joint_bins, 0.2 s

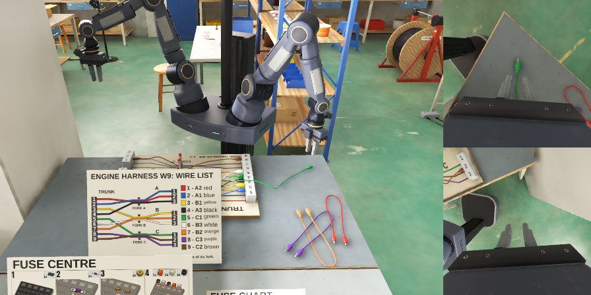R joints 16 2 -26 94 -14 71 -54, 303 -505 331, 0 0 -100, 26 -97 0, 23. L joints 54 18 -43 132 43 20 21, 53 467 96, 0 0 -100, 45 89 0, 23. Torso joints 588. Base. Camera 1327 744 878, -74 -42 -52, -49 87 0

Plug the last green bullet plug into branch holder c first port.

128 128 128 128 128 128 128 54 169 147 172 124 171 111 86 54 128 128 128 128
